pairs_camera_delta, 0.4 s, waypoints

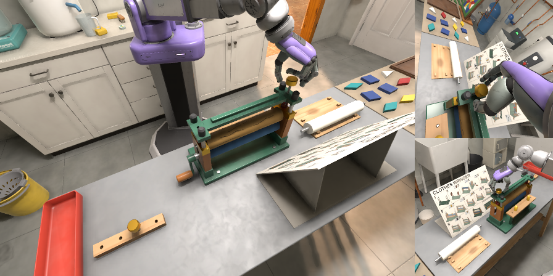R 242 -169 535, 7 64 77, 95 19 -24, 46, tips 15 16 122, 24 78 123, 6 78 123, -8 32 78, -18 32 70. Base. Camera 586, -7 -65 -76

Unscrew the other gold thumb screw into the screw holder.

position x=+1 y=+0 z=+1 rotation rx=+1.7 ry=+20.9 rz=+24.8 grip=+1 thumb thumb_x=+0 thumb_y=+0 thumb_z=+0 index index_x=+0 index_y=+0 index_z=+0 middle middle_x=+0 middle_y=+0 middle_z=+0 ring ring_x=+0 ring_y=+0 ring_z=-1 little little_x=+0 little_y=+0 little_z=+0
